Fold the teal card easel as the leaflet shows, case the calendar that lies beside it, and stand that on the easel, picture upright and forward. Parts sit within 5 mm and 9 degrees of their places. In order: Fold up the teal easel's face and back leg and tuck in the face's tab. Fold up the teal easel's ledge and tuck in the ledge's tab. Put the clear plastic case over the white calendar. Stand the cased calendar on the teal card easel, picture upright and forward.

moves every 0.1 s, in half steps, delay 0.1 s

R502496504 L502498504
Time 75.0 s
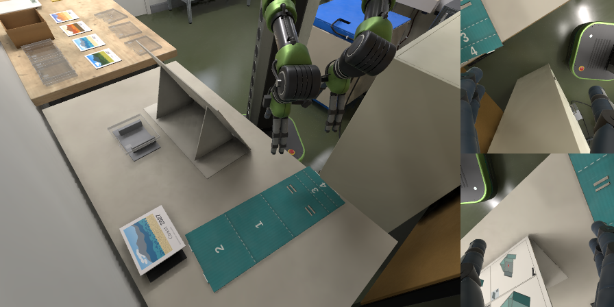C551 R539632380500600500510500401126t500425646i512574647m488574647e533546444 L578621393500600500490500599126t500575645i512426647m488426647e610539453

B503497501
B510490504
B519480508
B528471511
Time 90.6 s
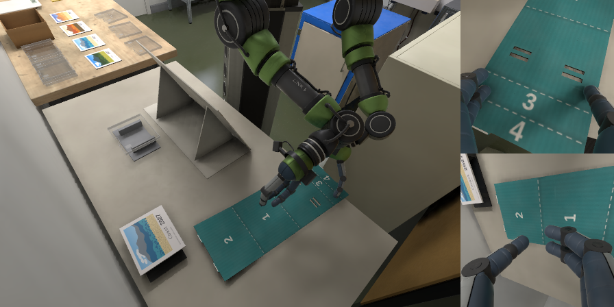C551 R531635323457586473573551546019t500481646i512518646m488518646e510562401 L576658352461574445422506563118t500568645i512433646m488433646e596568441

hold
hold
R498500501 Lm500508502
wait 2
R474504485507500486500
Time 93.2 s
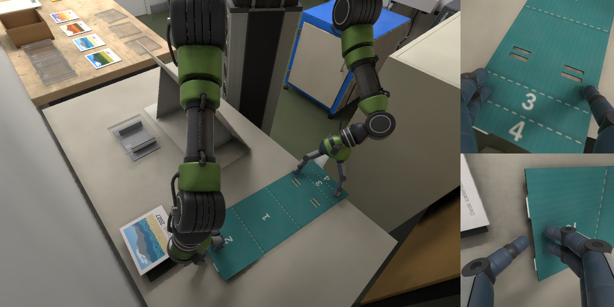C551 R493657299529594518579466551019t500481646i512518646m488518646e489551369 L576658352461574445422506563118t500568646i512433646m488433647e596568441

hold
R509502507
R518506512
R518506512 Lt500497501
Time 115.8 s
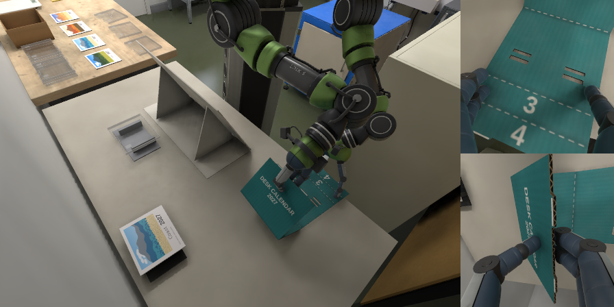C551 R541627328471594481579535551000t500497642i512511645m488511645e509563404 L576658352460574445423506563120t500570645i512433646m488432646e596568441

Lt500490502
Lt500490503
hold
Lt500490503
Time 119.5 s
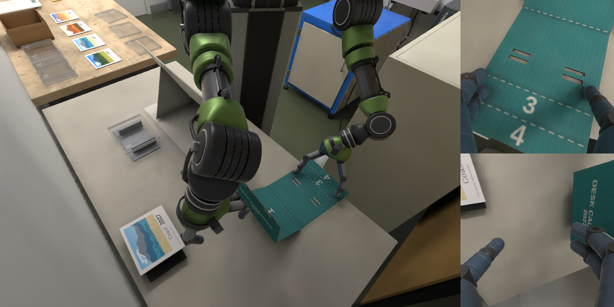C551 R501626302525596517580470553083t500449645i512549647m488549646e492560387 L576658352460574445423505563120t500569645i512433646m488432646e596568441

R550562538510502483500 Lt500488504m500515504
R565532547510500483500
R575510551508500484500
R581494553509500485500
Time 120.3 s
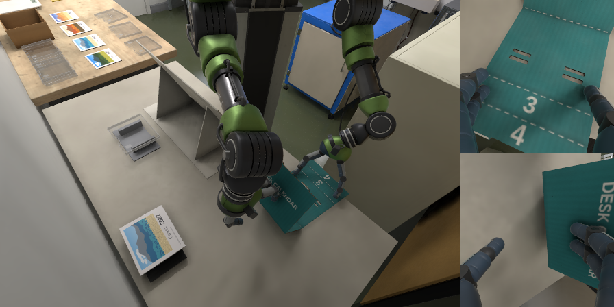C551 R525632318540588526574453548083t500449645i512549647m488549646e494563395 L576658352460574445423505563119t500569646i512433646m488432647e596568441

R575504555501500497500i500501499
R570510560497500503500
R563514563495500509500
R557520565489500515500
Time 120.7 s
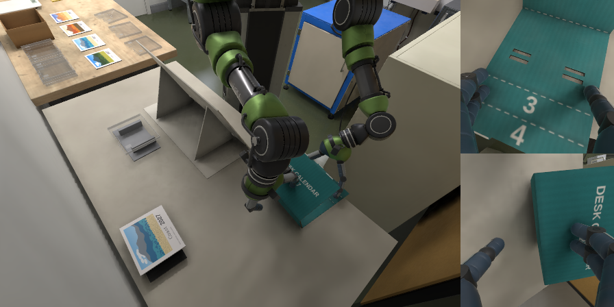C551 R537632328539589525574453548083t500449645i512549646m488549646e496565402 L576658352460574445423506563120t500569646i512433646m488432647e596568441

R549524566486500523500
R546528568483500527500i500500501m500500501 Lt500487503m500516503
R540528564482500529500
R528522547487500521500i500499501m500499501
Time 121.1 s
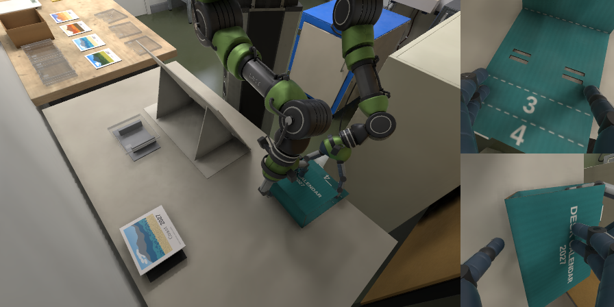C551 R544637339527595517580468552084t500449645i512550647m488550647e496567410 L576658352460574445423506563120t500569645i512433646m488432647e596568441

R516512524492498512500 Lt500486503
R505506507
Ri500499500m500499500
Rt500501500
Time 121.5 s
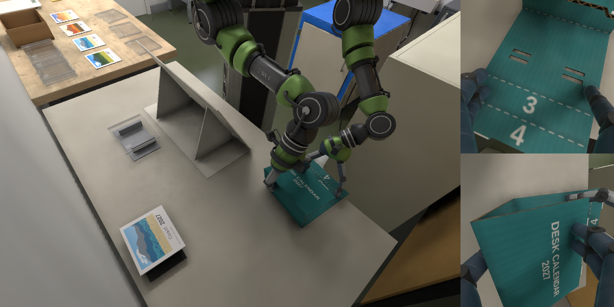C551 R546638342522597514581474553084t500449645i512550647m488549647e496567412 L576658352460574445423506563119t500569645i512433646m488432646e596568441

hold
Rt500512500 Lm500517503
Rt500522500
Ri500499500m500499500
Rt500513500i500497500m500497500
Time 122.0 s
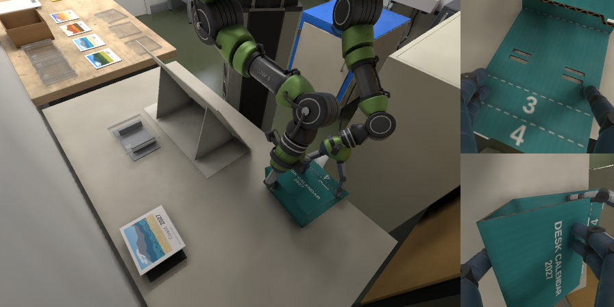C551 R546638342522597514581474553072t500460646i512550647m488549647e496567412 L576658352460574445423506563119t500569645i512433646m488432646e596568441

Ri500496500m500496500
Lt500486504
Rm500497500
hold
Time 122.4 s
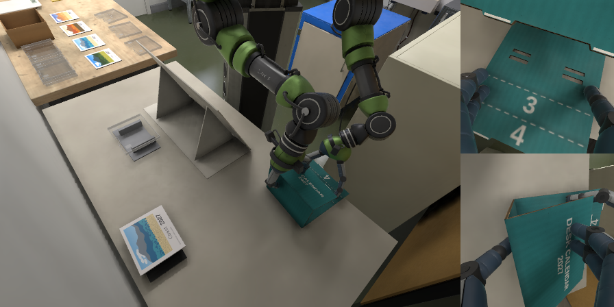C551 R546638342522597514581474553065t500466646i512548647m488548647e496567412 L576658352460574445423505563119t500569645i512433646m488433646e596568441

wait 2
R500512504499500503500
R500526511498500505500
R499536513495500509500
R500536515494500511500 Lt500485503
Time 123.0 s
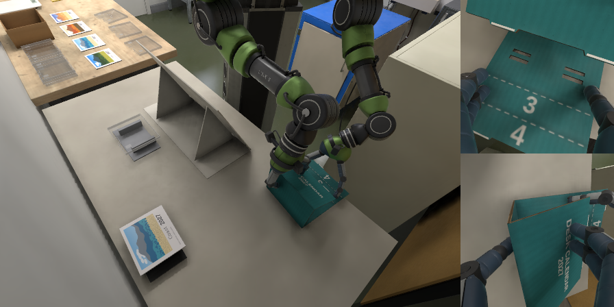C551 R546641343520597513581477553062t500468646i512547647m488547647e497567412 L576658352460574445423506563119t500569645i512433646m488433646e596568441

R504530514491500515500
R510522513487500521500
R516514513484500524500 Lt500485504m500517504
R518510512483500527500
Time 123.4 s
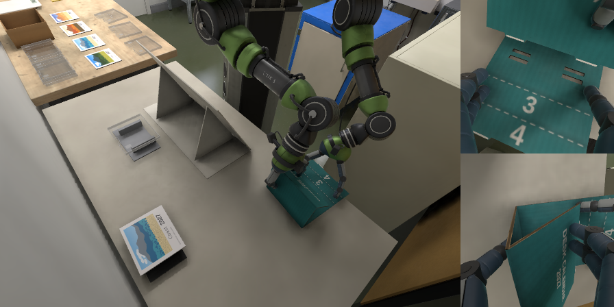C551 R546645345509599506583489555062t500468646i512547647m488547647e498567412 L576658352460574445423506563119t500568645i512433646m488432646e596568441

R515514509485500521500
R511518506490500517500
R503522503
R500524500
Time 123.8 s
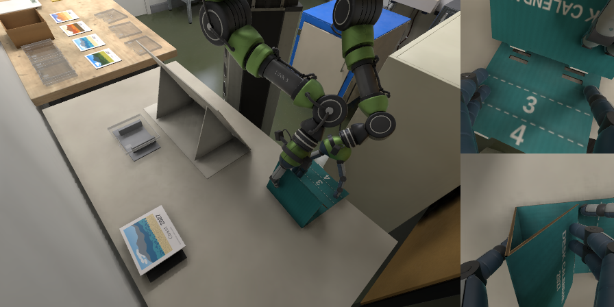C551 R548648347499600499584502555062t500468646i512547647m488547647e502566411 L576658352460574445423506563119t500569646i512433646m488433647e596568441

R498528496
R498528496
R499530498
R498528501
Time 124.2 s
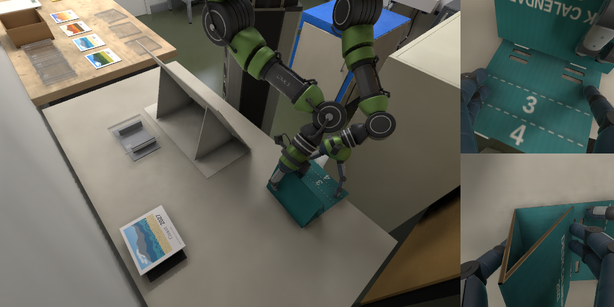C551 R548652346498600499584502555062t500468646i512547647m488547647e503565410 L576658352460574445423506563119t500568646i512433646m488433647e596568441

R500520500
hold
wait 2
R505498502
R508492503 Lt500486503
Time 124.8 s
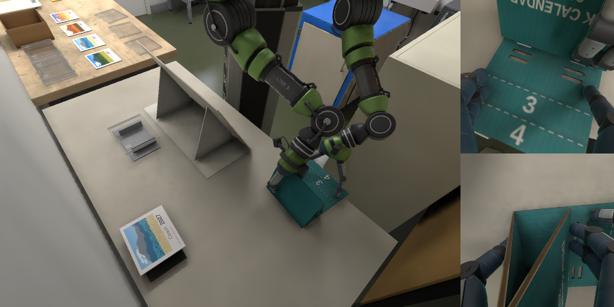C551 R547654346498600499584502555063t500467646i512547647m488547647e504565409 L576658352460574445423506563119t500568646i512433646m488433647e596568441

R513492505
R514492507
R513494505i500499500 Lm500517503
Ri500501500
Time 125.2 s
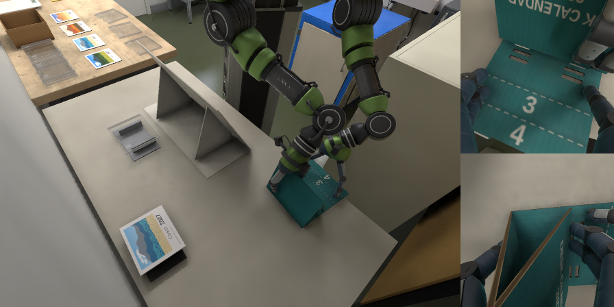C551 R549653347498600499584502555067t500463646i512547647m488547647e504565409 L576658352461574445423506563119t500568645i512433646m488433647e596568441

hold
Ri500499500
Ri500498500
hold
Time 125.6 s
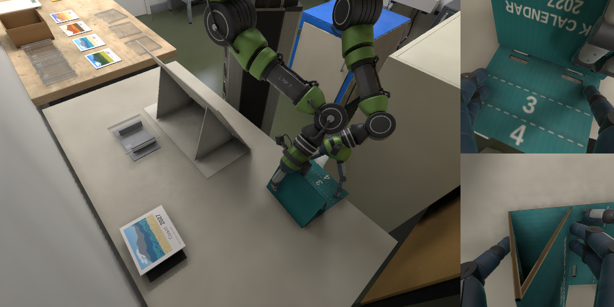C551 R549653348498600499584502555067t500463647i512547647m488547647e504565409 L576658352461574445423506563119t500568645i512433646m488433647e596568441

R504500498
R504504498 Lm500516503
R504508498
R504512498
R502516499
R502518499
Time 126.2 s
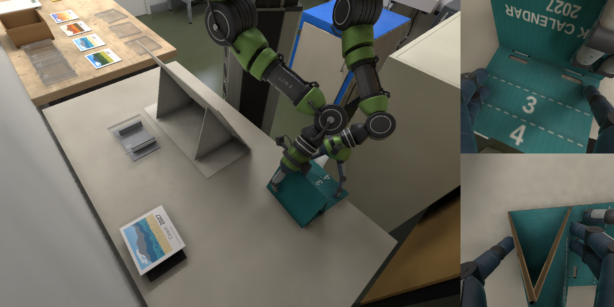C551 R549654347498600498584503555067t500463646i512547647m488547647e505565409 L576658352460574445423506563119t500568645i512433646m488433647e596568441

R500518500
hold
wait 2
R500514500 L504508505
R500516500 L508496508
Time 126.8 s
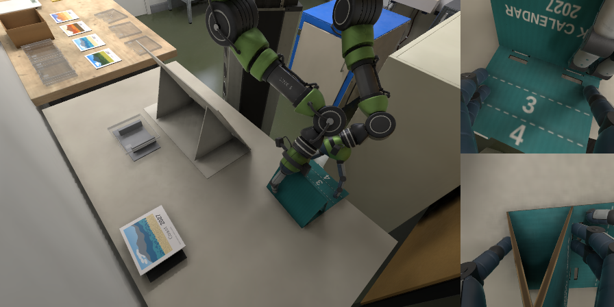C551 R549655347498600498584503555069t500462646i512549646m488549647e505565408 L576658352460574445423506563118t500568646i512433646m488433647e596568441

R498518501 L513484510t500488503
R498520501 L515476509499500498500t500493502m500510502
R498520501 L510478504t500504499m500501500
L506486504t500510497m500489498
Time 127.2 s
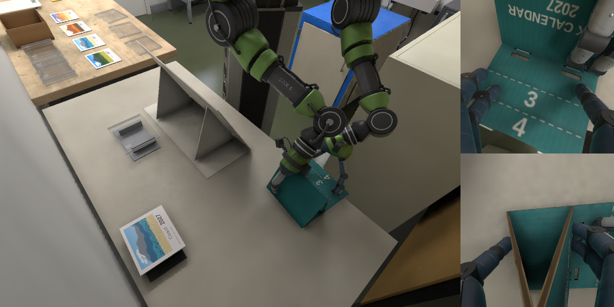C551 R549655347498600498584503555070t500462646i512549646m488549646e505565408 L578656353462574445422507563099t500556649i512433646m488447650e595568445

Lt500511497m500486497
Lt500508498
hold
Lm500497499
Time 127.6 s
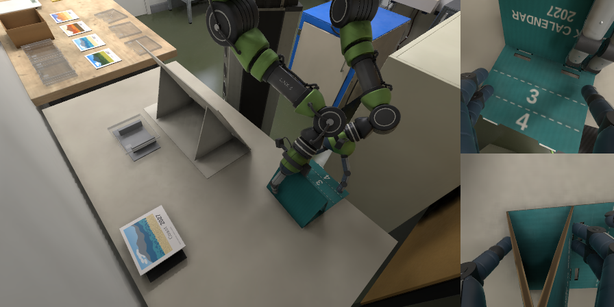C551 R549655347498600498584503555070t500462646i512549646m488549646e505565408 L578654354462574445422507563117t500567646i512433646m488435647e595568445

hold
L499502498m500499500
L498502494
hold
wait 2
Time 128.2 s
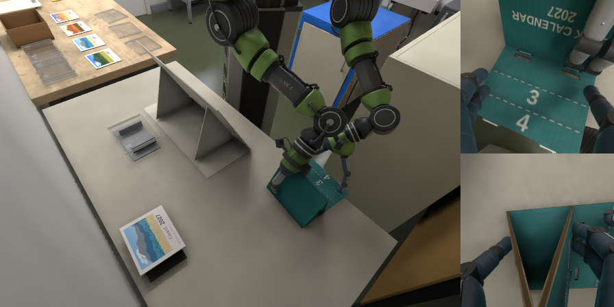C551 R549655347498600498584503555070t500462646i512549646m488549646e505565408 L578655353462574445422507563118t500568646i512433646m488433647e595568445

hold
L519500499501514491500t500492500i500509500m500509500
L537500500501526482500t500488500i500513500m500512500
L552498500500536474500t500489500i500512500m500512500
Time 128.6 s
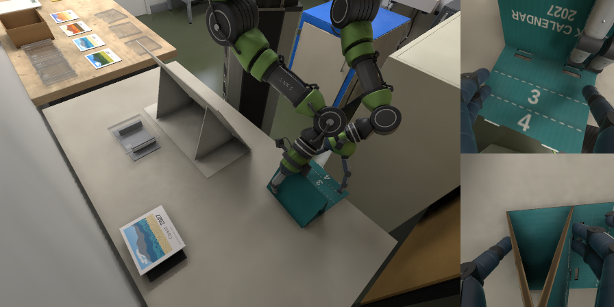C551 R550655347498600498584503555070t500462646i512549646m488549646e505565408 L580655354461575447427510567105t500561646i512440647m488440647e596568443

L555498503501540471500t500489500i500512500m500512500
L555498503501540471500t500489500i500512500m500512500
L555500503503540471500t500489500i500512500m500512500
L556500500501540471500t500489500i500505500m500511500
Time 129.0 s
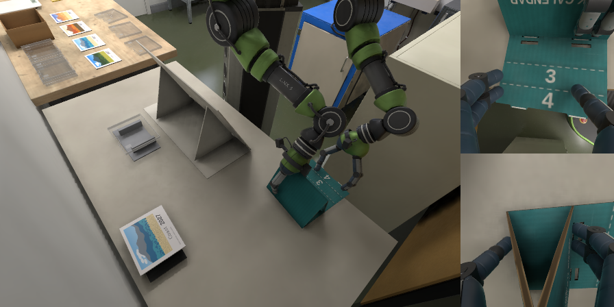C551 R550655347498600498584503555070t500462646i512549646m488549646e505565408 L590654355463582456446520582077t500548646i512454646m488454647e597568439

L555500501501540471500t500496500i500505500m500505500
L540508503497536471500t500495500i500504500m500504500
L525516503490532470500t500494499i500507500m500505500
L503530503481530471500t500498500i500503500m500502500
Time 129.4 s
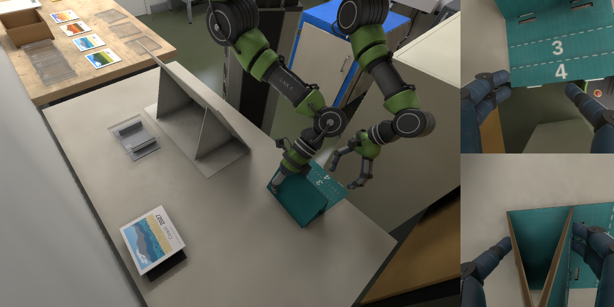C551 R550655347498600498584503555070t500462646i512549646m488549646e505565408 L597656355468587462469528591064t500541646i512460646m488460647e598568436

L490536502475526471500t500492499i500506500m500506500
L480532498477522477500t500501500i500499500m500499500
L475522491484516483500i500499500
L470512484492510490500
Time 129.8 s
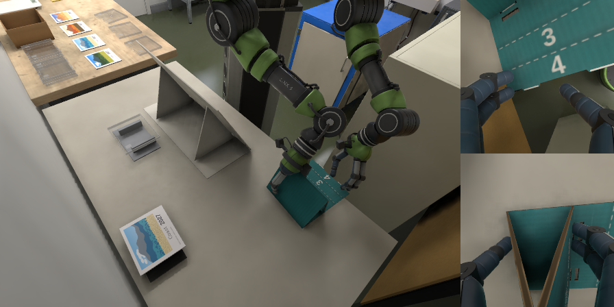C551 R550655347498600498584503555070t500462646i512549646m488549646e505565408 L595661355475586456487542590059t500538645i512462647m488462647e596568440

L470504480498508494500
L477494481505514502500
L486486486514524507500
L490482491522530512500
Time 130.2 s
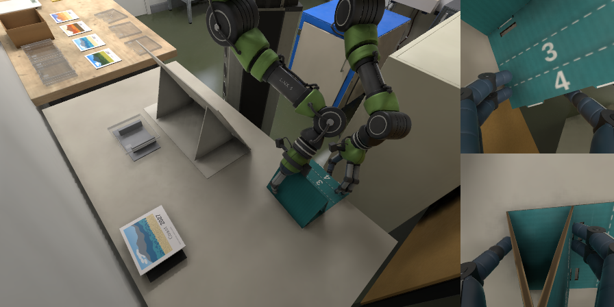C551 R550655347498600498584503555070t500462646i512549646m488549646e505565408 L591660352472587459494541591062t500540645i512461646m488461647e597568436

L492480492528532514500
L491478493532530515500
L488476492535528516500
L487476490538518514500
